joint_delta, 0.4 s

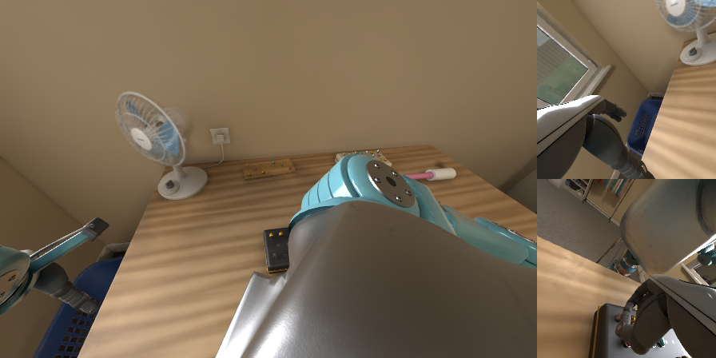R joints -56 16 62 128 96 -108 -114, 43 -393 64, 0 6 -100, 0 100 6, 0, tips 18 39 104, 19 52 105, 6 45 63. L joints 79 2 -66 107 33 -115 78, 471 -43 225, 0 0 -100, -100 0 0, 96, tips 15 12 123, 21 -106 124, 4 -106 125. Torso joints 252. Base. Head -68 42. Camera 122 -78 563, 28 -69 -67, -93 -38 0

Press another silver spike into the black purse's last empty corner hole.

R496503511506513496508500t500501503i499500503m500499511 B500500500 E501500
